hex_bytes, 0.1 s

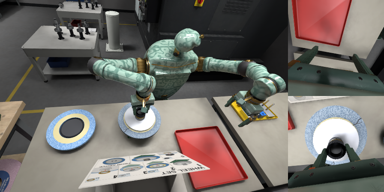R 40 571 406, 0 100 1, -96 0 -27, 57. L 517 501 373, -2 100 2, -15 -2 99, 110. Base. Camera 731, 7 74 67, 99 -10 0

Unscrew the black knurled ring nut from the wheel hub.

800800800800800800578800800800800800800000800800800
